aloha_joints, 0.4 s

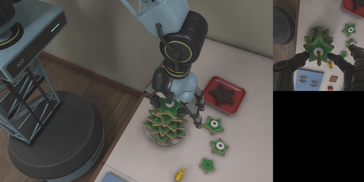R joints 7 30 6 105 -1 45 -5, 701 -15 182, 0 3 -100, 100 8 0, 51, tips 0 -38 175, 30 95 176, 0 36 178, -30 97 176. Torso joints 505. Camera 746 -380 759, -23 54 -81, 92 39 0
[0.115, 0.525, 0.100, 1.839, -0.023, 0.781, -0.091, 0.34, 0.000, -0.038, 0.175, 0.030, 0.095, 0.176, 0.000, 0.036, 0.178, -0.030, 0.097, 0.176, 0.505]

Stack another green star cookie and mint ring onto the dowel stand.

[0.114, 0.544, 0.098, 1.845, -0.025, 0.755, -0.091, 0.24, 0.000, -0.028, 0.174, 0.030, 0.095, 0.176, 0.000, 0.022, 0.175, -0.030, 0.097, 0.176, 0.505]
